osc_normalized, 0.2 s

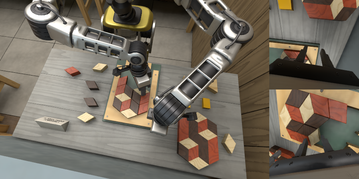R 401 153 58, 20 12 -97, -84 -48 -23, 44. L 536 238 92, 0 0 -100, 99 -11 0, 44. Base. Camera 621 176 641, -34 -8 -94, -17 98 -2

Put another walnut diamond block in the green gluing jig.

[-0.026, -0.094, 0.128, -0.004, 0.019, -0.027, 0.19, -0.042, -0.258, 0.001, 0.000, -0.001, -0.141, 0.19, 0.000, 0.000, 0.000]
